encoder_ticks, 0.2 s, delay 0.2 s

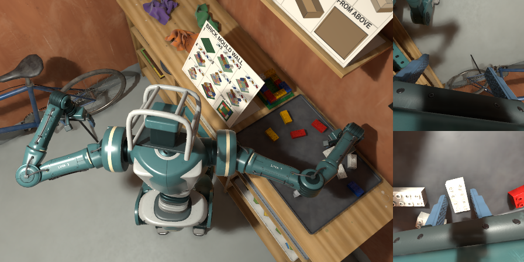R joints 71 119 -80 79 100 -85 23, 148 -716 28, 1 -1 -100, 89 46 1, 46. L joints 90 115 -62 135 110 -109 23, 200 423 118, 0 0 -100, 0 100 0, 110. Torso joints 256. Base. Camera -377 -117 1320, 42 2 -91, 4 -100 0
2857,3398,1140,2947,3188,1084,2312,46,3069,3360,1342,3583,3304,809,2310,110,256,0,0,2048

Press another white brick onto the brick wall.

2858,3398,1132,2947,3189,1091,2311,23,3069,3360,1342,3583,3304,809,2310,110,256,0,0,2048
